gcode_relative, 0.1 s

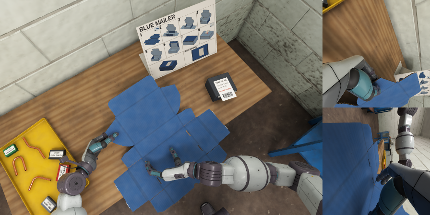R 550 18 36, 80 3 -60, 1 100 6, 106, tips 21 -5 153, 30 121 155, 6 121 155. L 748 137 117, 3 -100 0, -63 -2 78, 0, tips 21 -49 153, 30 -67 154, 6 -68 154. Base. Camera 483 57 978, 28 -18 -94, -56 -83 0

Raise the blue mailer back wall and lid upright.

T1 G91 G1 X2.4 Y0.0 Z0.3 A-0.2 B0.5 C0.0 S109.6
T1 M100 (middle) 0.0 0.9 0.0
T2 G91 G1 X7.1 Y4.1 Z0.1 A-0.1 B0.2 C-0.1 S0.0
